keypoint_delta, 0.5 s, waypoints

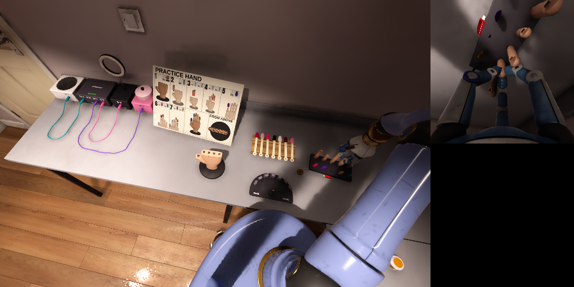R 570 751 372, 0 100 0, 33 0 94, 9, tips 0 -10 147, 11 7 146, -12 8 146. Base. Head 33 59. Camera 825, 0 86 51, 100 0 0

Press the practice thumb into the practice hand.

R490412501503501507497501491t500513493i487492492m514490491 B500500500
